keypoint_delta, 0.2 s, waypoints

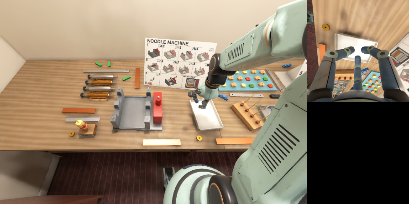R 243 555 349, 0 100 -1, 18 1 98, 20, tips 0 -18 146, 15 9 146, -15 9 147. Base. Head 0 57. Camera 696, 0 84 54, 100 0 0

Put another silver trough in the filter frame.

R501500500500500505499500496t500501500i500500500m501500500 B504518500
